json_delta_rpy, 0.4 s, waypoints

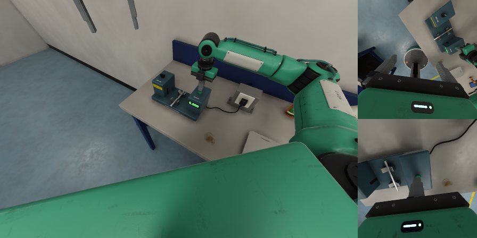R 577 -232 177, -1 0 -100, -71 -71 0, 0. L 576 79 473, 0 0 -100, 0 -100 0, 110. Camera 126 -16 608, 54 -12 -83, -21 -98 0

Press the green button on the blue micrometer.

{"right": {"position": {"x": -0.7, "y": -0.7, "z": -19.8}, "rotation": {"roll": -0.1, "pitch": 0.1, "yaw": 0.6}}, "left": {"position": {"x": -0.2, "y": -0.1, "z": 0.1}}}
